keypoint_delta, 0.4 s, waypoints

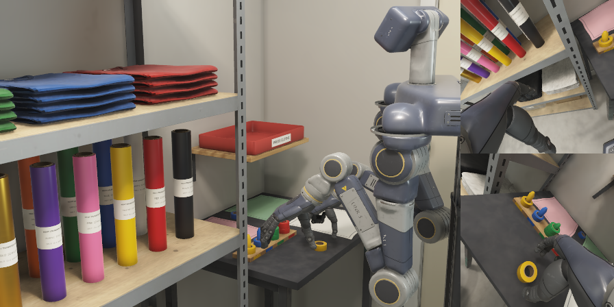R 281 677 1762, 0 100 0, -97 0 26, 72, tips 15 3 125, 24 90 125, 7 90 125, -10 40 66, -22 39 60. L 140 544 1357, 0 100 0, 97 0 -26, 96, tips 15 12 123, 21 -106 124, 4 -106 125, -13 -107 122, -28 -104 102. Base. Camera 1490, 0 22 97, 100 2 0

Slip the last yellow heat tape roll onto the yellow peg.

R499509502504501498495501501t500500500i500499500m500499500r500500500l500500500 L500500500
